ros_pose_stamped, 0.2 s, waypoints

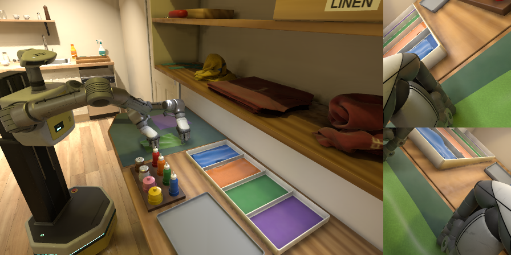R 641 -3 13, 9 -6 -99, 80 -59 11, 0, tips 22 48 87, 20 46 131, 6 48 80, -11 43 72. L 794 85 15, 2 -3 -100, -46 89 -3, 0, tips 23 -48 87, 18 -54 135, 7 -47 80, -11 -43 71. Base. Camera 871 -1038 699, -2 89 -46, 100 3 2
right_pose: {position: {x: 0.6412, y: -0.0034, z: 0.0128}, orientation: {x: 0.891, y: 0.451, z: 0.026, w: 0.049}}
right_gripper: {position: 0.0000}
right_thumb: {thumb_x: 0.0225, thumb_y: 0.0477, thumb_z: 0.0869}
right_index: {index_x: 0.0197, index_y: 0.0459, index_z: 0.1314}
right_middle: {middle_x: 0.0064, middle_y: 0.0476, middle_z: 0.0801}
right_ring: {ring_x: -0.0112, ring_y: 0.0434, ring_z: 0.0721}
left_pose: {position: {x: 0.7936, y: 0.0846, z: 0.0153}, orientation: {x: -0.235, y: 0.972, z: -0.014, w: 0.006}}
left_gripper: {position: 0.0000}
left_thumb: {thumb_x: 0.0225, thumb_y: -0.0478, thumb_z: 0.0865}
left_index: {index_x: 0.0182, index_y: -0.0537, index_z: 0.1351}
left_middle: {middle_x: 0.0069, middle_y: -0.0472, middle_z: 0.0799}
left_ring: {ring_x: -0.0106, ring_y: -0.0433, ring_z: 0.0713}
base: {forward: 0.0000, left: 0.0000, turn_left: 0.000}

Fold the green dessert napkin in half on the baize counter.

right_pose: {position: {x: 0.6414, y: -0.0030, z: 0.0141}, orientation: {x: 0.891, y: 0.451, z: 0.026, w: 0.049}}
right_thumb: {thumb_x: 0.0224, thumb_y: 0.0478, thumb_z: 0.0877}
right_index: {index_x: 0.0197, index_y: 0.0433, index_z: 0.1310}
right_middle: {middle_x: 0.0065, middle_y: 0.0476, middle_z: 0.0800}
right_ring: {ring_x: -0.0112, ring_y: 0.0434, ring_z: 0.0720}
left_pose: {position: {x: 0.7939, y: 0.0843, z: 0.0131}, orientation: {x: -0.236, y: 0.972, z: -0.014, w: 0.005}}
left_thumb: {thumb_x: 0.0225, thumb_y: -0.0480, thumb_z: 0.0865}
left_index: {index_x: 0.0172, index_y: -0.0602, index_z: 0.1371}
left_ring: {ring_x: -0.0109, ring_y: -0.0426, ring_z: 0.0718}
base: {forward: -0.0001, left: -0.0001, turn_left: 0.000}
